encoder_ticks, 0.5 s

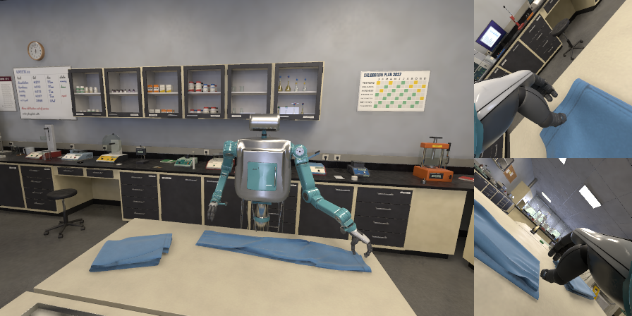R joints -55 13 9 104 4 29 12, 198 -332 93, 65 0 -76, 76 0 65, 32, tips 15 23 124, 21 70 125, 4 70 125. L joints 9 15 26 78 -20 -69 58, 369 566 58, 0 0 -100, -17 -99 0, 40, tips 15 -19 124, 21 -74 126, 4 -75 125. Torso joints 461. Base. Camera 1576 92 778, -97 -18 -18, -18 98 1
1424,2197,2154,3229,2095,2379,2186,32,15,23,124,21,70,125,4,70,125,2149,2222,2339,2931,1819,1260,2711,40,15,-19,124,21,-74,126,4,-75,125,461,0,0,2048

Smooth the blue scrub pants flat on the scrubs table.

1424,2197,2154,3229,2095,2379,2186,32,15,23,124,21,70,125,4,70,125,2172,2227,2340,2840,1795,1318,2753,40,15,-19,124,21,-74,126,4,-75,125,461,0,0,2048
